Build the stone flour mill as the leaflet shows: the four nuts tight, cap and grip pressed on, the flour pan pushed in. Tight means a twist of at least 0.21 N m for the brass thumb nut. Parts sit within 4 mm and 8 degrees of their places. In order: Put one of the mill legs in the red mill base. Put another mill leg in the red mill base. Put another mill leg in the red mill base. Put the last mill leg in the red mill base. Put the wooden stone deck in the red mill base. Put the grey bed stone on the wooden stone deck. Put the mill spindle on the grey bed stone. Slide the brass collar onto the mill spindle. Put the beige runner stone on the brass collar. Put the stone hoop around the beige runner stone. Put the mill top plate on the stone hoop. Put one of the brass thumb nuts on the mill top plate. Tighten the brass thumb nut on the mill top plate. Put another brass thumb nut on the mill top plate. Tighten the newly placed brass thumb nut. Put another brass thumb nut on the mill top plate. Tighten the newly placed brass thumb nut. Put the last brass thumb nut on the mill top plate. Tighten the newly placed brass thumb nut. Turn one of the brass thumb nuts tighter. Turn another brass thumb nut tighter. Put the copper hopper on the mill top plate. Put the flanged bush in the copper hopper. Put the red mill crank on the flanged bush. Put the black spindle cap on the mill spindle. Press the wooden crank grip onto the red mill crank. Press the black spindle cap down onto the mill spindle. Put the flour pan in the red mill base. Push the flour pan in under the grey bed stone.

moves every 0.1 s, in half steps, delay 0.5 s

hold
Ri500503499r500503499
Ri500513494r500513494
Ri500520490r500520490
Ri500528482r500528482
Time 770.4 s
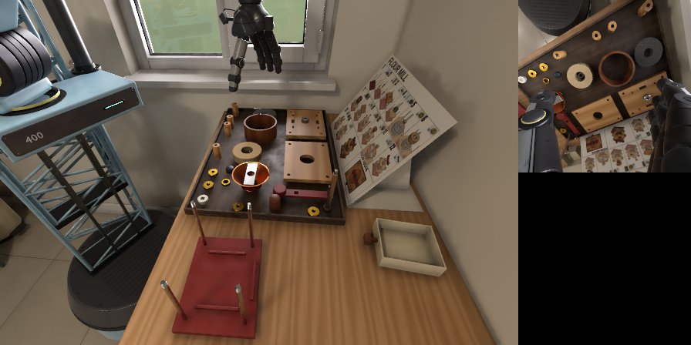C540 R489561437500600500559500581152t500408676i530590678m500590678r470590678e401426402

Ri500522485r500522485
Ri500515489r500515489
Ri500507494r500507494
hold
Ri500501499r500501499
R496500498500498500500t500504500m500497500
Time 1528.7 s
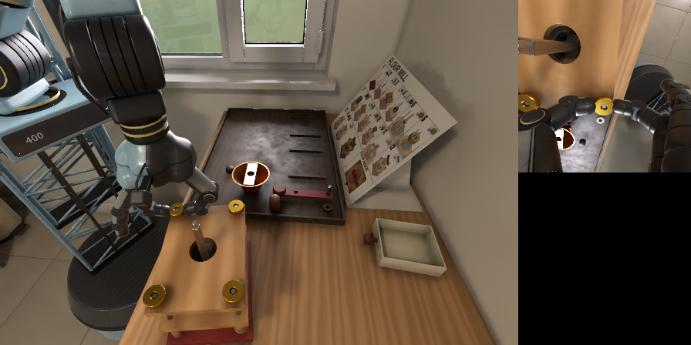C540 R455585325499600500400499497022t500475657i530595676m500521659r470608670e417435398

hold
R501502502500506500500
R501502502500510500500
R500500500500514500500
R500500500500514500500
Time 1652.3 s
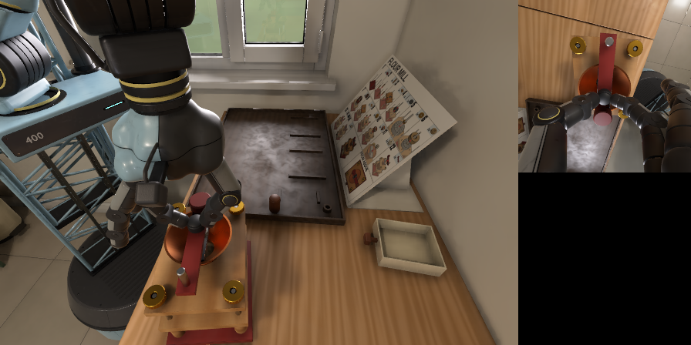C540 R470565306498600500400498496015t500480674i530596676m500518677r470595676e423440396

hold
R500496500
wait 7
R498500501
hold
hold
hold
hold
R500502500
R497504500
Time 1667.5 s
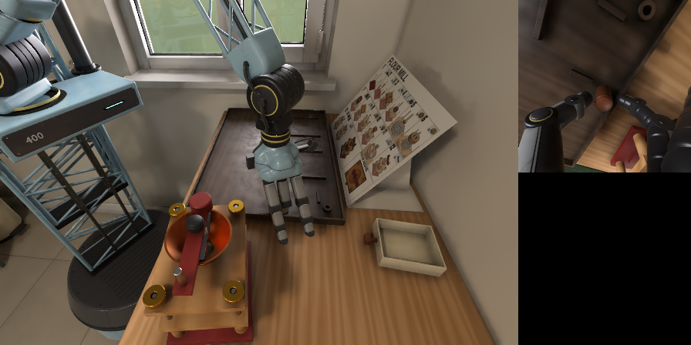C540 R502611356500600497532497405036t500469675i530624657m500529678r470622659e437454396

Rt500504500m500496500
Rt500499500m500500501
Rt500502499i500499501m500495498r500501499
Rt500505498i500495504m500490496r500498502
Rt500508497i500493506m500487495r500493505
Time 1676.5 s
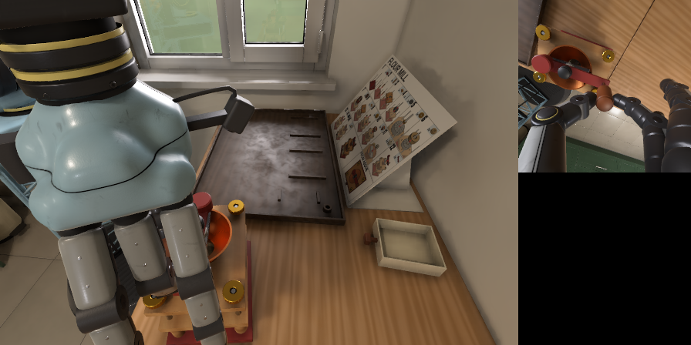C540 R470553285500600497532497405021t500477675i530594676m500521677r470595676e408434372

R500504500
R500504500
R502504499
R502504499
R500506500
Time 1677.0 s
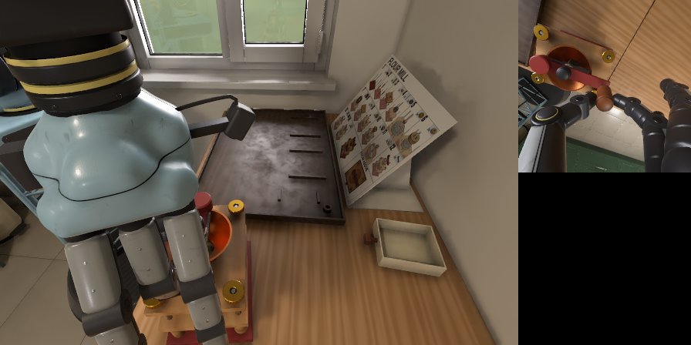C540 R470554285500600497532498405021t500477675i530594676m500521677r470595676e408435371

R498508501
R498508501
R500508500
R500508500
R500506500
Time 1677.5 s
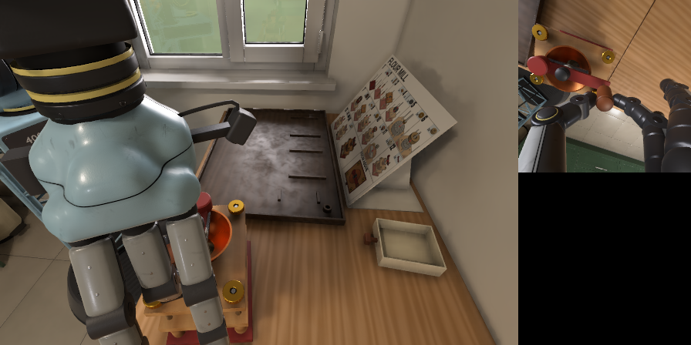C540 R470555285500600497532497405021t500477675i530594676m500521677r470595676e409435371

R499506498
R499506498
R500506500
R500506500
R498506501
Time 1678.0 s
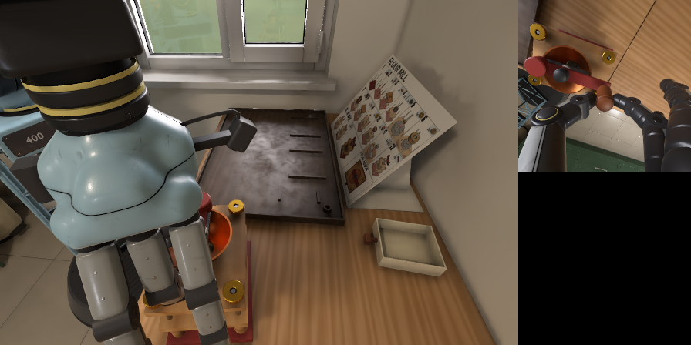C540 R470557285500600498532498405021t500477675i530594676m500521677r470595676e409436371

R498506501
R498506501
R500506500
R500504500
R500502500
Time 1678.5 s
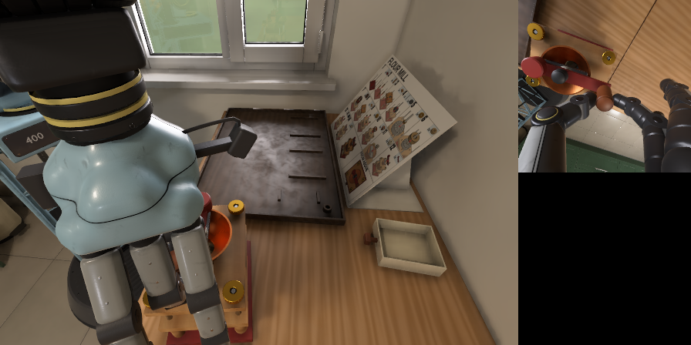C540 R470559285500600497532497405021t500477675i530594676m500521677r470595676e410436370

R500502500
hold
R499504498
R500504500
R500504500
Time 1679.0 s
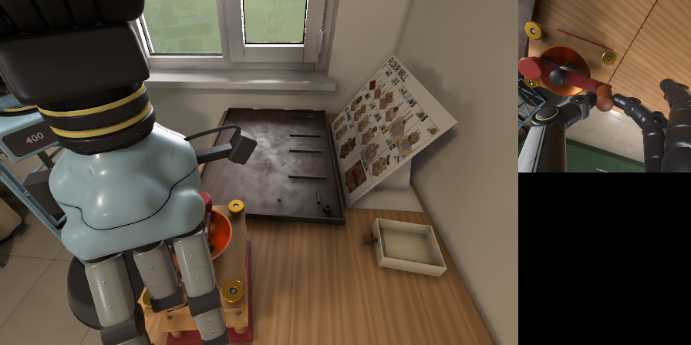C540 R470561285500600497532498405021t500477675i530594676m500521677r470595676e410436370

R501504502
R500504500
R500504500
hold
R500502500
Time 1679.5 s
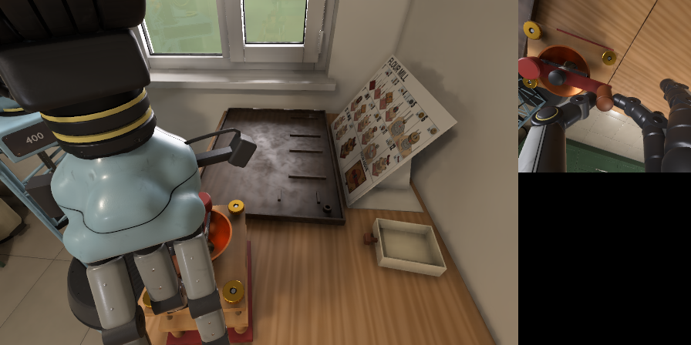C540 R470561285500600498532498405021t500477675i530594676m500521677r470595676e411437370

hold
hold
R500502500t500512496i500502499m500483494r500501500
R500504500t500514495i500501500m500480493
R500506500t500515494m500479492
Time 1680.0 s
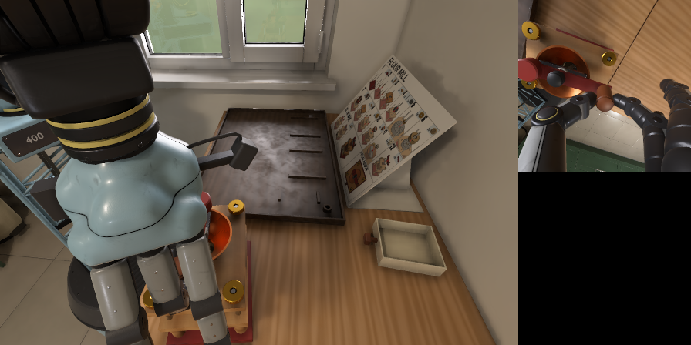C540 R470562285500600497532498405021t500477675i530594676m500521677r470595676e411437369

R500506500m500478492r500499500
R498504501t500514495i500499500
R498504501
R500504500
R500504500
R501504502
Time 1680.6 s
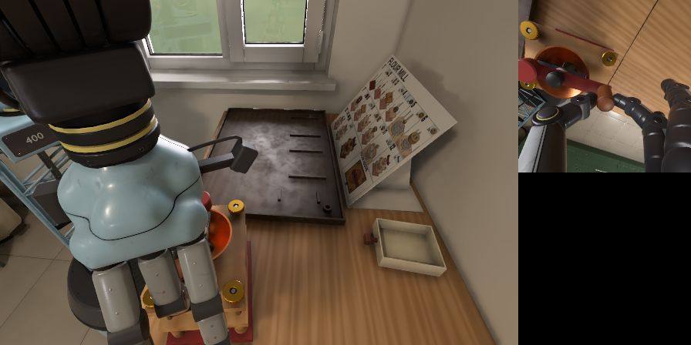C540 R470563285500600497532498405020t500478675i530596676m500522677r470596676e411437369

R500506503
hold
R500504500
R500504500
R500506500t500512496m500475490
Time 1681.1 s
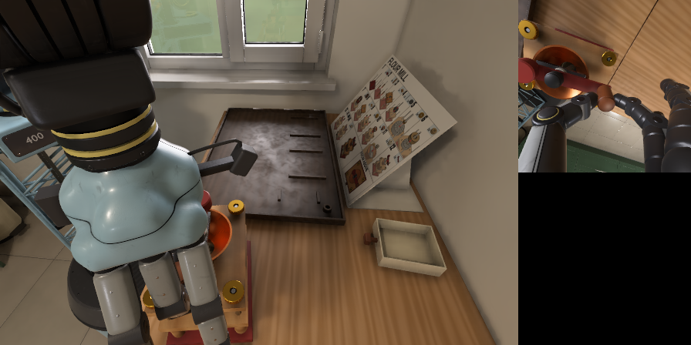C540 R470564285500600497532497405020t500479675i530594676m500522678r470595676e412437369

hold
hold
hold
hold
hold
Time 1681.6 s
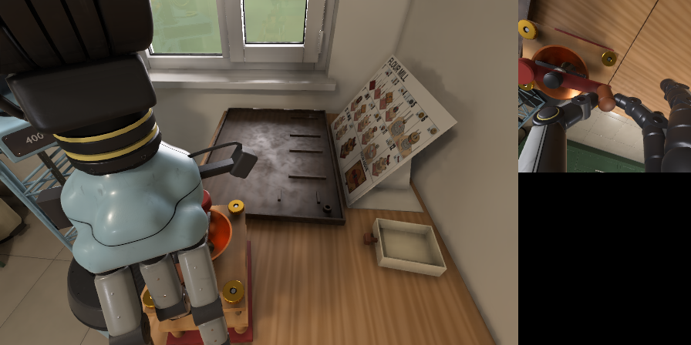C540 R470564285500600498532498405020t500479675i530594676m500523678r470595676e412438369

hold
hold
hold
hold
hold
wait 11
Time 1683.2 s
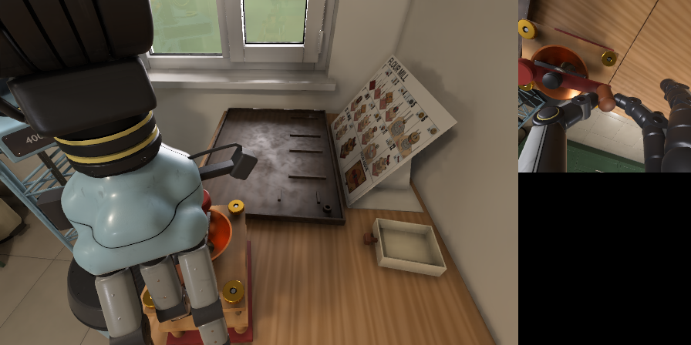C540 R470565285500600498532498405020t500479675i530594676m500523678r470595676e412438368

Rt500511496
hold
hold
hold
hold
hold
hold
hold
hold
Rm500474489
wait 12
Rt500510497
hold
hold
hold
hold
hold
hold
hold
R501500502
R501498502
R500498503
R498498501
R498498501
R500496503
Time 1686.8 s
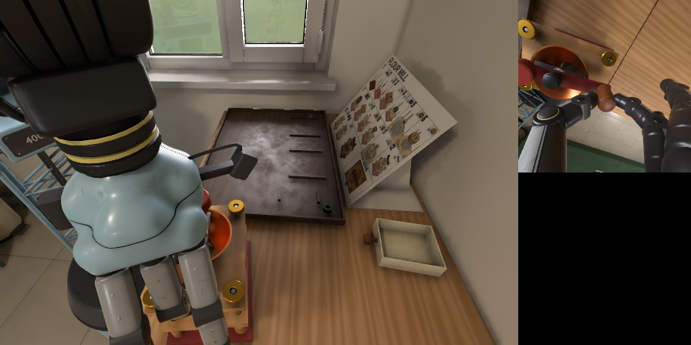C540 R470565285500600498532498405020t500479675i530594676m500522678r470595676e412438368

R500496503
R498496501
R500496500
hold
hold
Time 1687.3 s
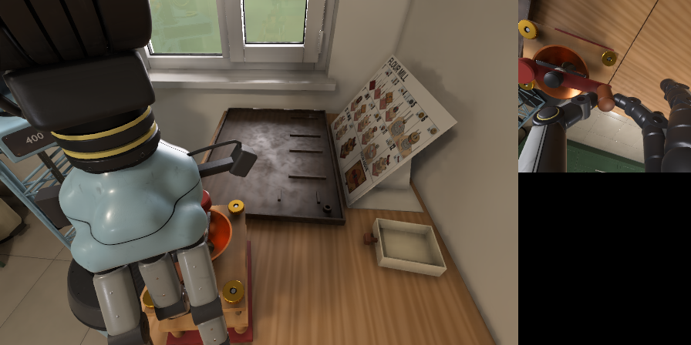C540 R470564285500600498532498405020t500479675i530594676m500522678r470595676e412438369

hold
hold
hold
hold
R500498500
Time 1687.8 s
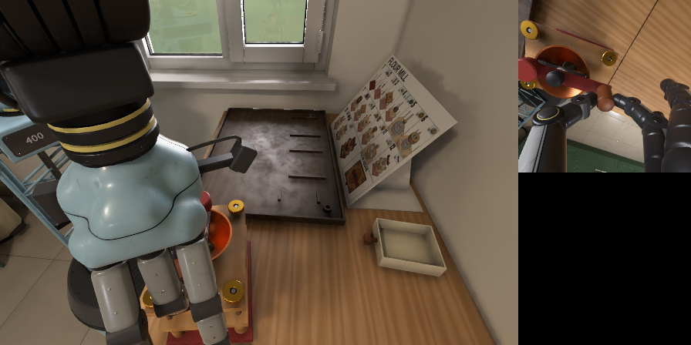C540 R470563285500600498532498405020t500478675i530594676m500521678r470595676e411437369

hold
R498496501
R498496501
R500494500
hold
R500496500
R499496498
hold
Rt500514495m500477490
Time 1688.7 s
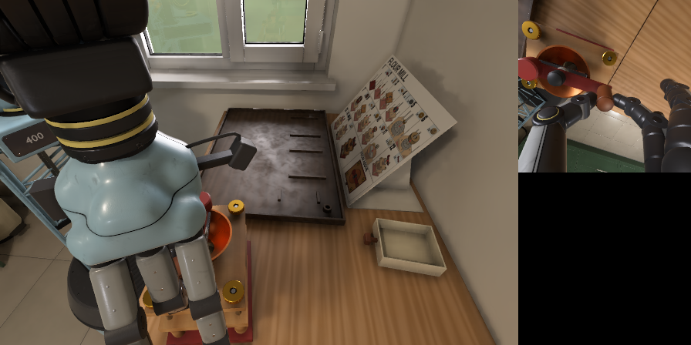C540 R470562285500600497532497405020t500477676i530594676m500521677r470595676e411437369

hold
R500498500
hold
hold
hold
R500500500
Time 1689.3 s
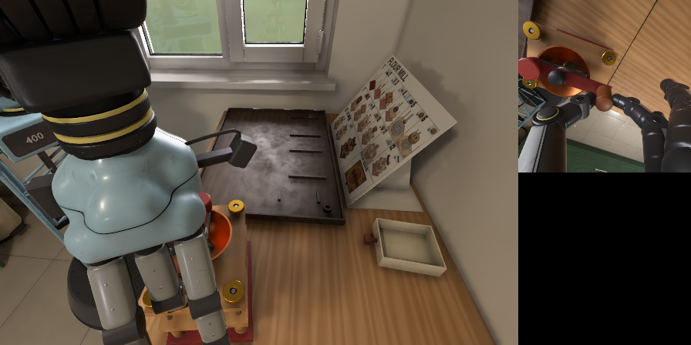C540 R470561285500600497532497405020t500476676i530594676m500520677r470595676e411437369

R497502500
hold
hold
R500500500
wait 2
R500500500t500507498m500488496
Rt500499500m500499500
Rm500501500
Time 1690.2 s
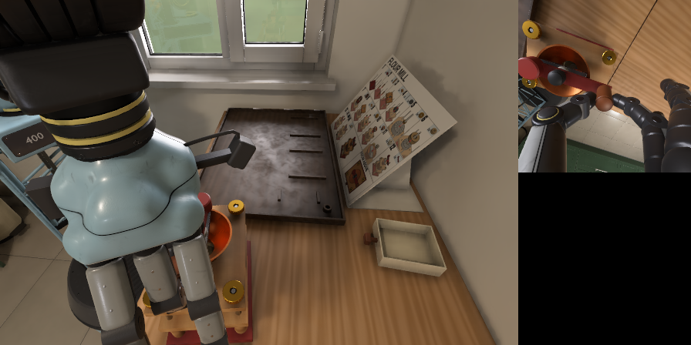C540 R470562285500600497532497405020t500477676i530594676m500520677r470595676e411437369

Rt500499500
Rt500499500m500500499
Rm500500499
Rt500495500i500502499m500504500r500502499
Rt500493499i500515492m500507500r500514492
Rt500495500i500520489m500507501r500520489
